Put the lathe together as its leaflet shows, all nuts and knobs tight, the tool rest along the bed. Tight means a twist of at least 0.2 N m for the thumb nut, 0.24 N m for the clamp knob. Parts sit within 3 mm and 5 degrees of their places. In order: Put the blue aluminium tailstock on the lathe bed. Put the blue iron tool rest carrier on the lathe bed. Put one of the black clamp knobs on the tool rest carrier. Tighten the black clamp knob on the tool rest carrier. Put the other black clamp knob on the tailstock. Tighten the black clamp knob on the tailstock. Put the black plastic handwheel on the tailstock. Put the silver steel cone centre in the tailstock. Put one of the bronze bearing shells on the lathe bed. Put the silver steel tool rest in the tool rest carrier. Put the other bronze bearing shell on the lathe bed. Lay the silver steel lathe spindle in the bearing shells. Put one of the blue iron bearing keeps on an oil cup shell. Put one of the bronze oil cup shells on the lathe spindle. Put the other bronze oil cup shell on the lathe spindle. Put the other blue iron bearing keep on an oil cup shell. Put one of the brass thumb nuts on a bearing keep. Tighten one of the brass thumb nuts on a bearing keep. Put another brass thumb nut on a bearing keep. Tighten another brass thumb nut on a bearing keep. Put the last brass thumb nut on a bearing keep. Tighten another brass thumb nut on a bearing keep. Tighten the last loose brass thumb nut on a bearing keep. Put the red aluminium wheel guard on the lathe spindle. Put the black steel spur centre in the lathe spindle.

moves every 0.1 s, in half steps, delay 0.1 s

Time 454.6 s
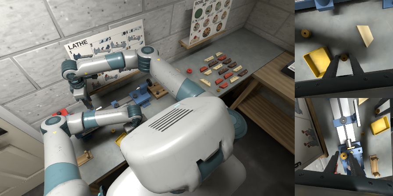C555 R422683367500600500529500404038e505616388 L489727341500600500582500557039e410650313

R501498498500418500500
R501498498500426500500
R501498498500448500500
hold
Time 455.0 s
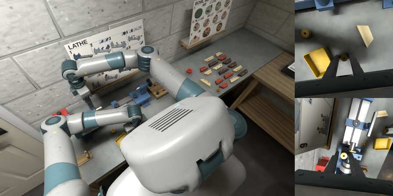C555 R422683367500600500568500427038e505616388 L489727341500600500582500557039e410650313

R503498500500490500500
hold
hold
hold
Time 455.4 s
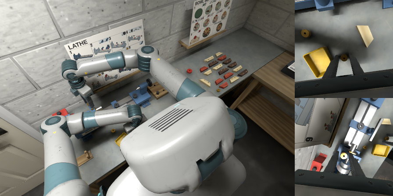C555 R422683368500600500577500436038e505616388 L489727341500600500582500557039e410650313

hold
R501498498500500500495
hold
R501498498500500500495
hold
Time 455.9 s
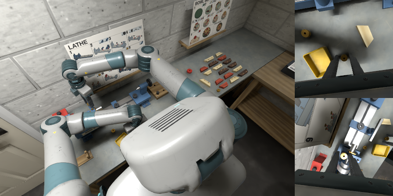C555 R422683368500600500577500436033e505616388 L489727341500600500582500557039e410650313

R501498496500500500495
hold
R500498497502500501495
hold
